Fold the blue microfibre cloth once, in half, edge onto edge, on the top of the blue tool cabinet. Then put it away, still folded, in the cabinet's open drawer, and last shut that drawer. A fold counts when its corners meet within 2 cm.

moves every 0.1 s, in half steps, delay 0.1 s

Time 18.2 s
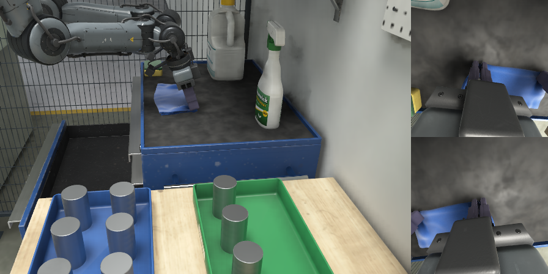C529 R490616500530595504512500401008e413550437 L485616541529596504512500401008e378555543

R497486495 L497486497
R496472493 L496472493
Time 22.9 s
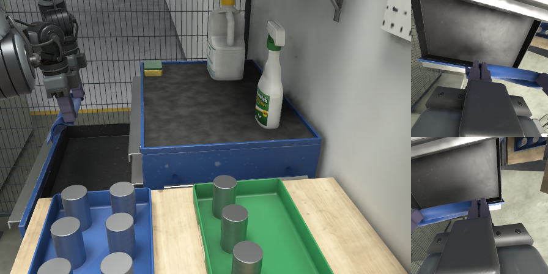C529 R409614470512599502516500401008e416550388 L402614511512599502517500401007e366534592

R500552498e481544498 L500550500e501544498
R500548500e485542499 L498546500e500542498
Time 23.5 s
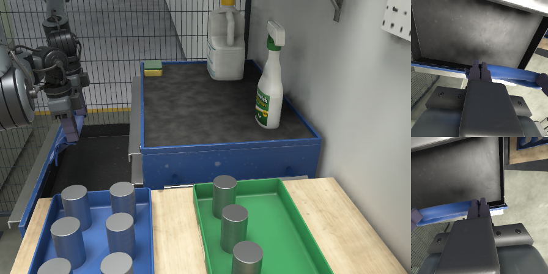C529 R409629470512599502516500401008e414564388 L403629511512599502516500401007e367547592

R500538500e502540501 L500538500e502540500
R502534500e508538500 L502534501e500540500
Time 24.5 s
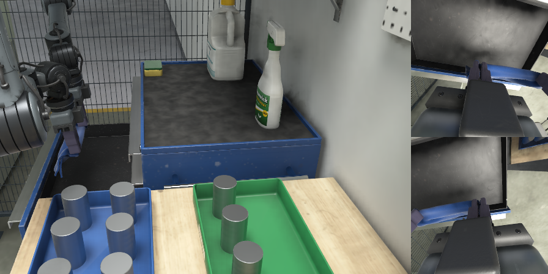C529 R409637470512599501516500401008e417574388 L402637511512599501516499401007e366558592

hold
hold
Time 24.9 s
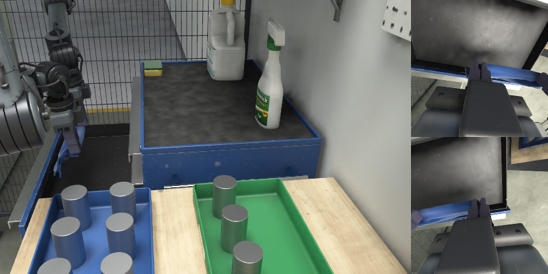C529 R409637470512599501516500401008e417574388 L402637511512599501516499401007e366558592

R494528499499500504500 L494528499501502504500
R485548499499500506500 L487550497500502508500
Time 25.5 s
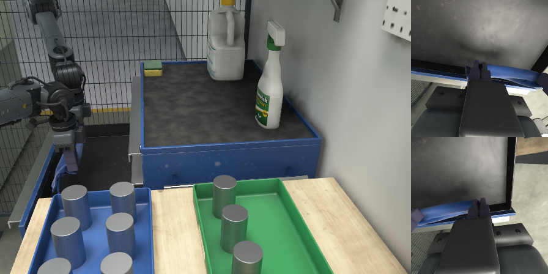C529 R405654470503600500517500401008e385576389 L399654510503600501516500401007e356563583

R515576501499500504500 L515574505499500504500
R531572503 L530570505
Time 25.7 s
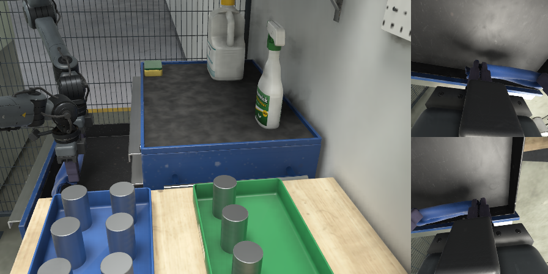C529 R406663470501600500517500401008e376576393 L399663511501600501516501401007e355566579

R543568506 L543566508
R553562508501500494500 L556562510501500496500
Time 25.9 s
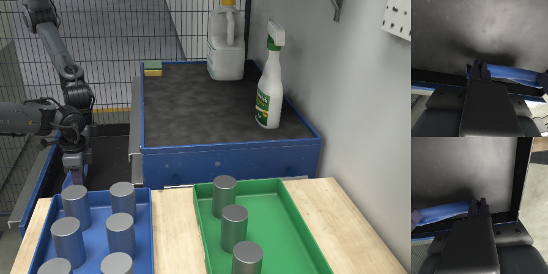C529 R409671470500600500517500401008e373576398 L403671511500600500516500401007e356568575

R562556510502500489500 L560556511502500491500
R564548512503500485500 L562548512503500485500
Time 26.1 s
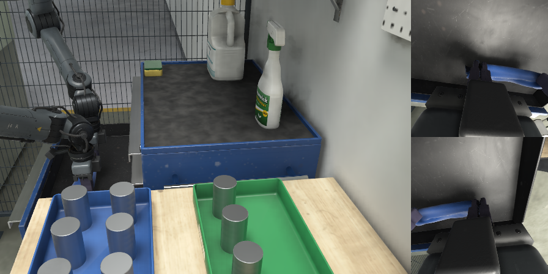C529 R415677471502600500517499401008e374577403 L409678512502600500516500401007e360571571

R564542512504500481500 L562540512504500481500
R560534511505500476500 L558532511505500476500
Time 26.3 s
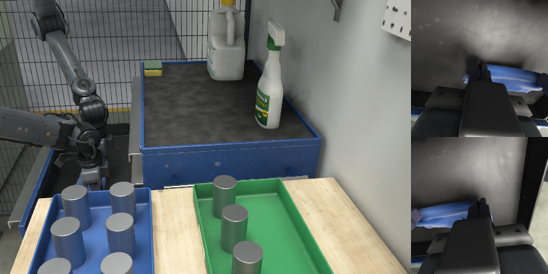C529 R422683472508600501517500401008e377579407 L416683513508600501516500401007e365573569

R555526508504500474500 L551526509506500474500
R543520506505500478500 L539520507505500478500e530504495
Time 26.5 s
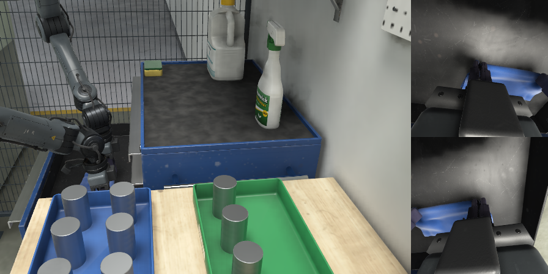C529 R428686473517598503517500401008e381579410 L422686514517599503516500401007e369574568

R530516505503500485500 L528516506503500485500
R519510504 L517510504
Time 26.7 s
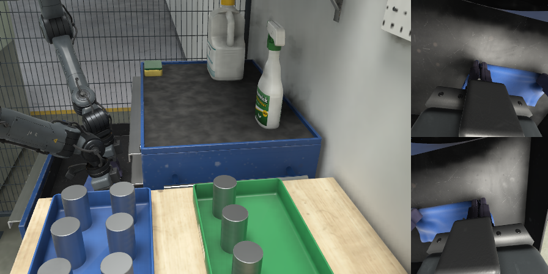C529 R432688474524597504517500401008e383580411 L425688515524597505516501401007e372575567

R509506502 L507506503
R504504499
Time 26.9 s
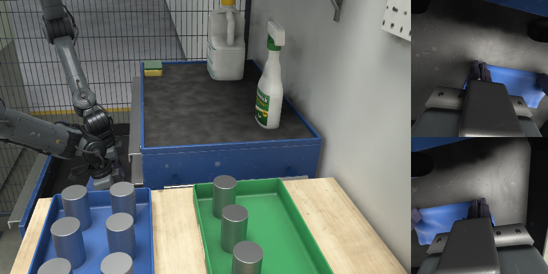C529 R433689474526597504517500401008e384580412 L427689515526597505516501401007e373575566

hold
R502502500
L500502500
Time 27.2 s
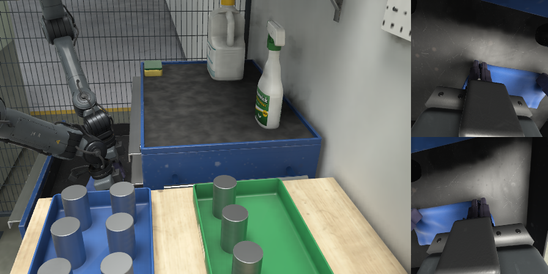C529 R434689474526597504517500401008e384580412 L427689515526597505516501401007e374575566

R500502500500500498521 L500502502500500498521
R501502498
R501502496500500500537 L499502504500500500538
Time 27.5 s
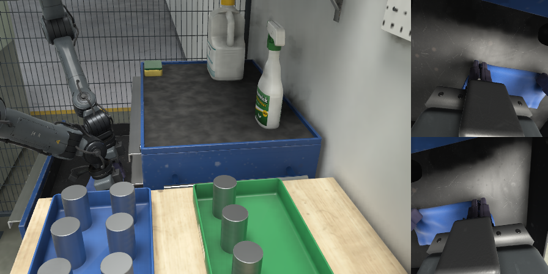C529 R434689474526596504517500401008e384580413 L427689515526596504516500401007e373575566

R503502493 L499502506
R500500492 L498500509
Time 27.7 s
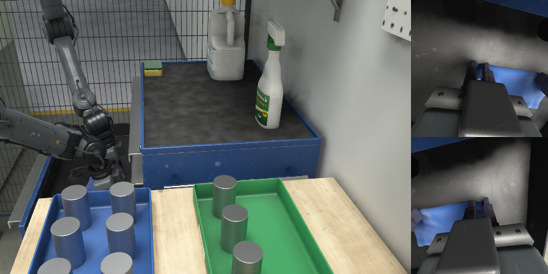C529 R434690474526596504516500401027e384580412 L427690516526596504516500401025e373575567

R502500489 L496500511
R501500487 L496502511
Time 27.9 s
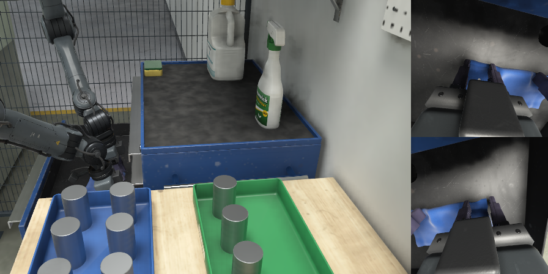C529 R434690473526596504517500401045e384580411 L427690517526596504516500401045e373575567

R502500489 L498500509
R502498491 L498498509
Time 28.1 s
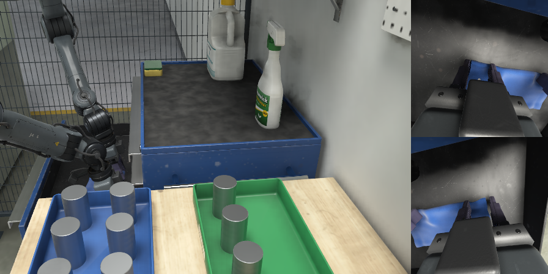C529 R434689472526596504517500401045e384580410 L427690518526596504516500401045e373575568

R501490496 L497490507
R497478497 L499478502
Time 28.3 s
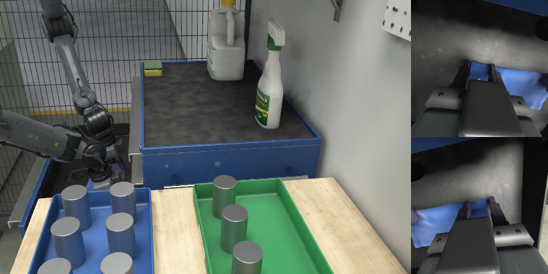C529 R434689471526596504517500401045e384580409 L426689519526596504516500401045e372574569

R493462497 L496462499
R489448498 L491448498
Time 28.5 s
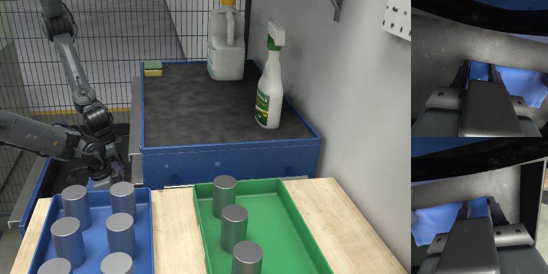C529 R434687470526596504517500401045e383580408 L426687519526596505516500401045e372573570

R478440495 L477440499
R463436490 L463436500e481474543
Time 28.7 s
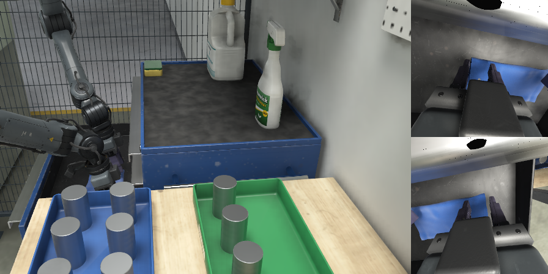C529 R433681470526596504517500401045e381579404 L425681519526596504516500401045e370572574

R451434483500500502500e480484449 L448434498500500502500e482470545
R444434482 L440434500
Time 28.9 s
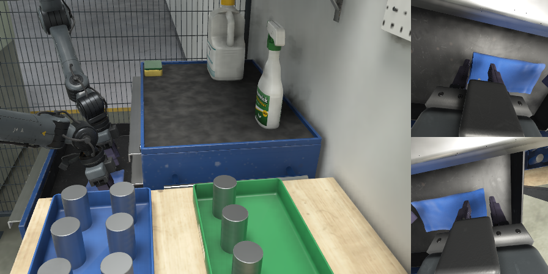C529 R429674469526596504517500401045e378578400 L421674519526596504516500401045e367569578

R442436481 L438436498
R444442482 L442442499
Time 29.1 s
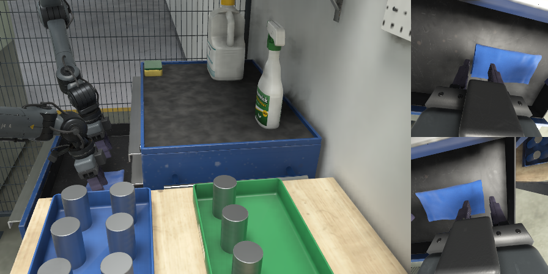C529 R423666467525597505517501401045e376576394 L415667519525597504516500401045e365565583

R458458487498502500500 L457456500500500500500
R475472491 L473472500
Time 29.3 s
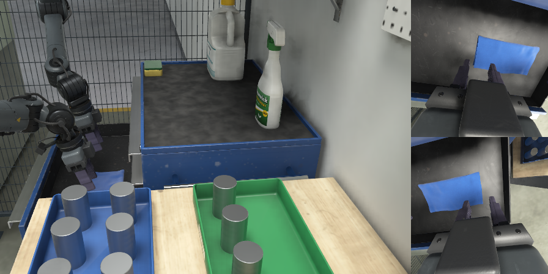C529 R417660465525597505517501401045e374574389 L408660519525597504516500401045e364562587

R489486496 L488486503
hold
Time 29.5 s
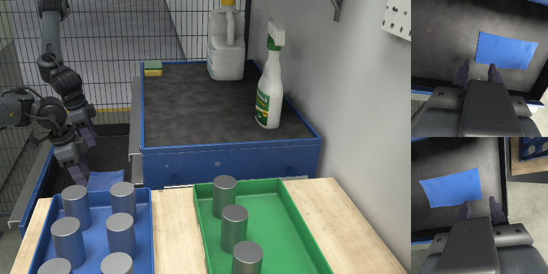C529 R414656464525597504516500401045e373573388 L405657519525597504516500401045e363561588

hold
hold
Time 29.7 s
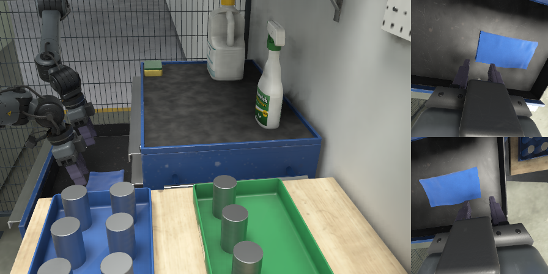C529 R414656464525597504516500401045e373573388 L405656519525597504516500401045e363561589

L485502497500500500497
L464506494
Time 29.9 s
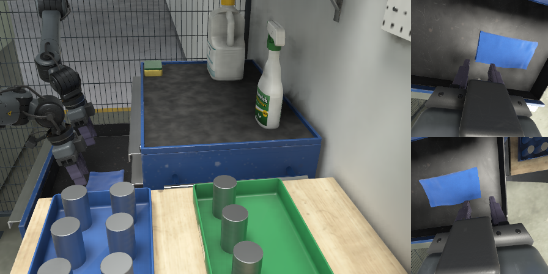C529 R414656464525597504516500401045e373573388 L405656519525597504516500401045e363561589

L434510491500500498500
L411512488501500496500e477508483
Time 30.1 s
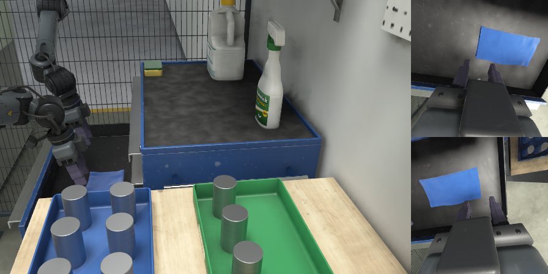C529 R414656464525597504516500401045e373573388 L400657518525597504516500401045e362561588

L397514489501500496500e470510476
L392514488501500496473e460510470
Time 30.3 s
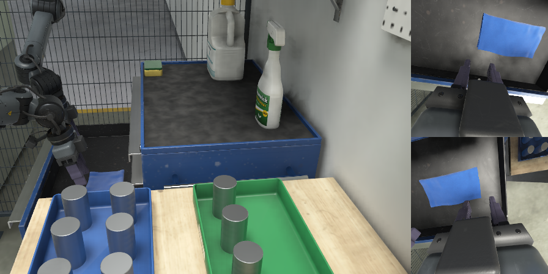C529 R414656464525597504516500401045e373573388 L389658517527596504516500401042e359562586

L392514486501500494500e453508466
L392514486501500494480e452506462
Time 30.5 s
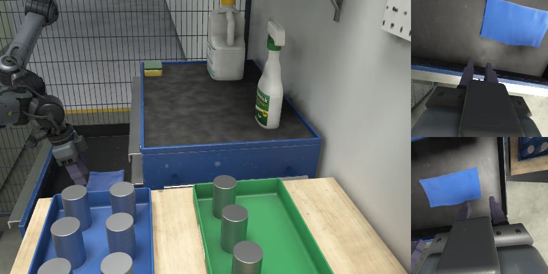C529 R414656464525597504516500401045e373573388 L377660516529596504516500401021e355563583

L392514488503500495500e452506460
L396516487503500495495e453506458
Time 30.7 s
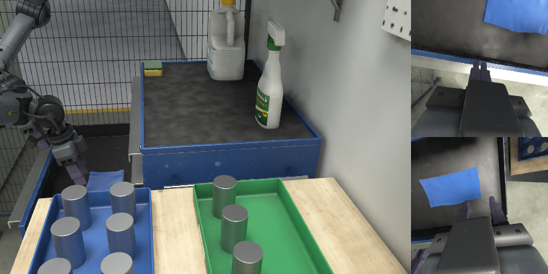C529 R414656464525597504516500401045e373573388 L365661514531595505516500401005e350563580

L413528488502500491500
L435542493501500487500
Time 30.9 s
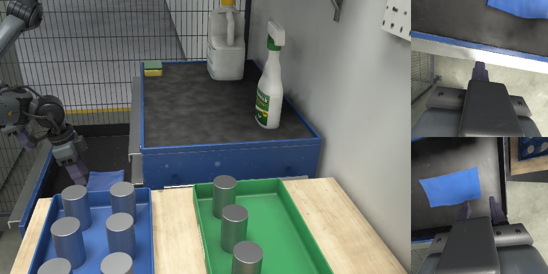C529 R414656464525597504516500401045e373573388 L354664513533594505516500401000e345564575

L467556498503500485500
L494562499502500483500
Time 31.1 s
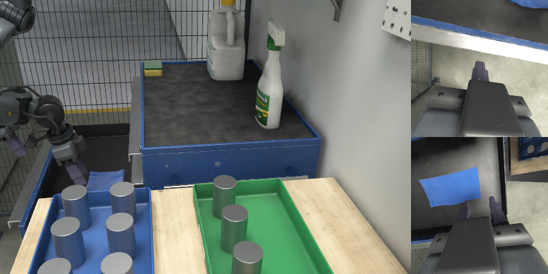C529 R414656464525597504516500401045e373573388 L347669512538592506516500401000e340565569

L513552501501498485500
L519534504502500491500
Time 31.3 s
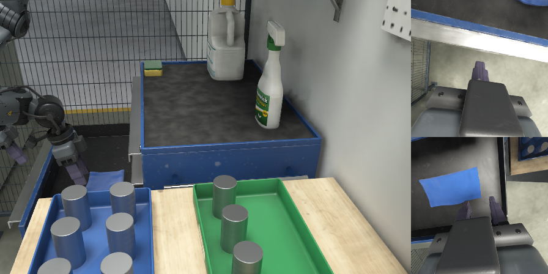C529 R414656464525597504516500401045e373573388 L348676512545589507516499401000e339567562

L524516507
L524504505
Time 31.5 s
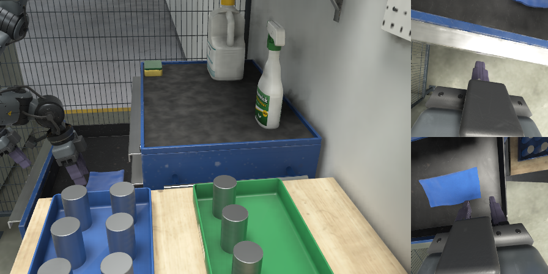C529 R414656464525597504516500401045e373573388 L350679512547588507516500401000e339568558

L522500505
L521500503e516504508
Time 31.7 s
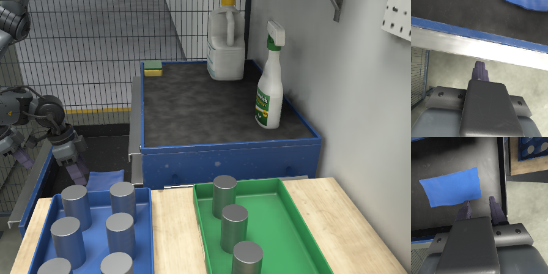C529 R414656464525597504516500401045e373573388 L353679513547588507516500401000e340569558

L524502505e519506510
L534502506
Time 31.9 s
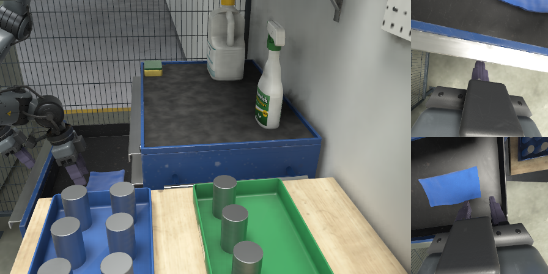C529 R413656464525597504516500401045e373573388 L354679513546588507516500401000e341569560

L549502509500498498500
L562502510501498496500
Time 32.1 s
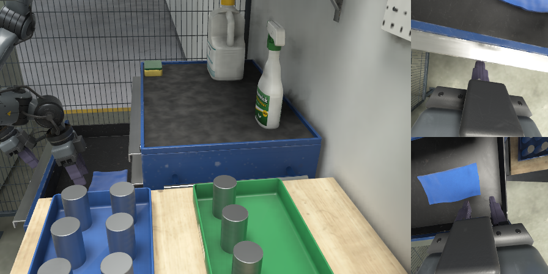C529 R413656464525597504516500401045e373573388 L358679514546588507516500401000e343569561

L579502514503500493500
L594502515502500491500e539508520
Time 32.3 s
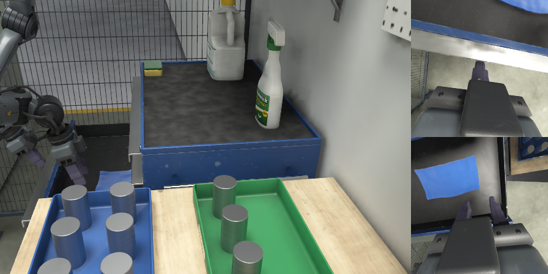C529 R413656464525597504516500401045e373573388 L364679515548588508516500401000e345570563

L603502517502500489500e543510519
L605502519502500489500e541508517
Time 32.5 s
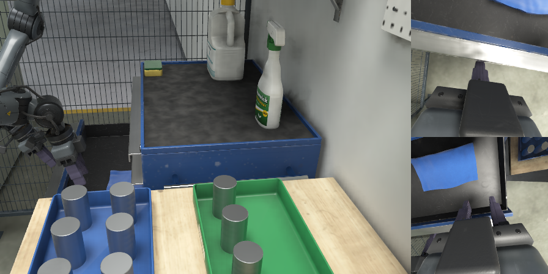C529 R413656464525597504516500401045e373573388 L374679516550586508516500401000e349570565

L605502519502500489500e540506513
L603502519502500489500e540506511
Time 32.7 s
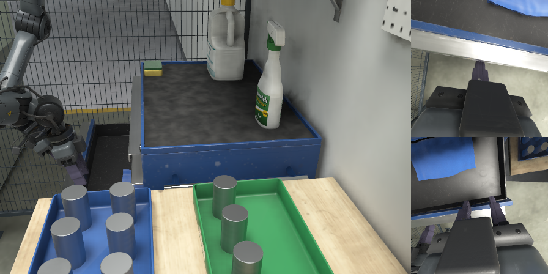C529 R414656464525597504516500401045e373573388 L384679518553584508516500401000e353571567

L603502519502498489500e539506509
L601502518502498489500e539506507
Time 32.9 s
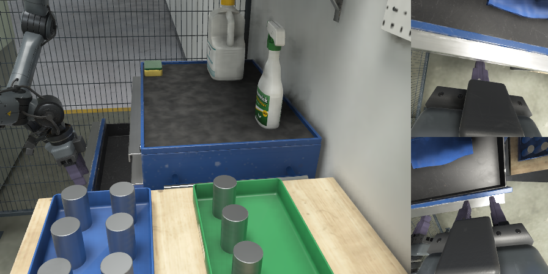C529 R413656464525597504516500401045e373573388 L395679520557582509516500401000e357572568

L601502518502500489500e540506505
L599500518502500491500e538504503
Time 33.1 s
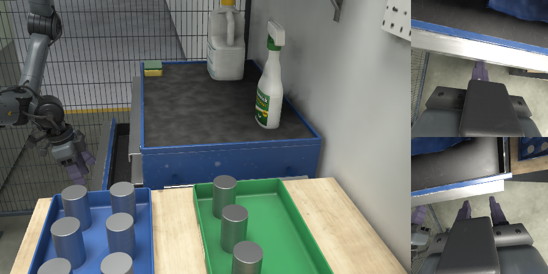C529 R414656464525597504516500401045e373573388 L405680521559580509516500401000e362573569

L590500516503500493500e536504504
L579500514501500494500e534504504
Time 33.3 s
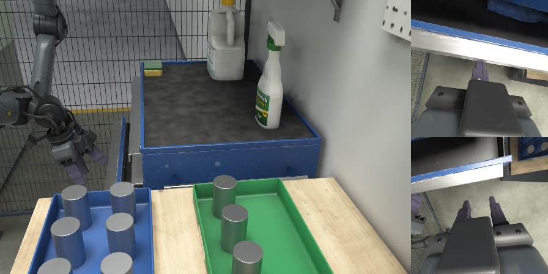C529 R414656464525597504516500401045e373573388 L416680523562578510516500401000e366573569

L569500513
L556500512
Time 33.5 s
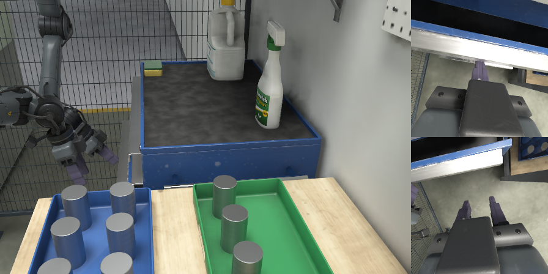C529 R414656464525597504516500401045e373573388 L424680524563577510516500401000e369573570

L541500509
L528500506
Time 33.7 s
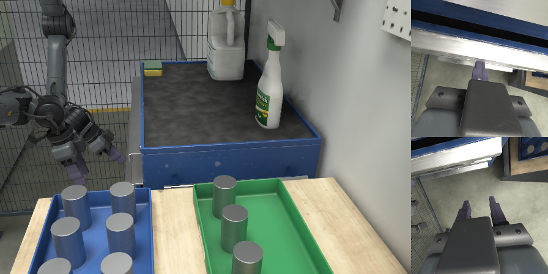C529 R414656464525597504516500401045e373573388 L429680525563577510516499401000e372573571

L513500503
hold
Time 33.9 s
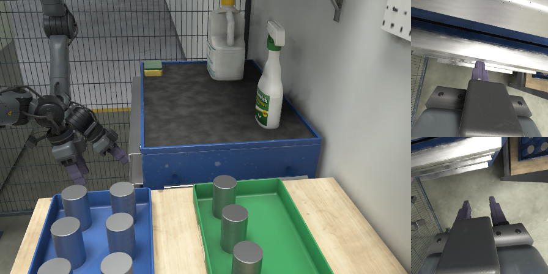C529 R414656464525597504516500401045e373573388 L431680526563577510516500401000e373573571

hold
L500500502
L504500501
L509500502
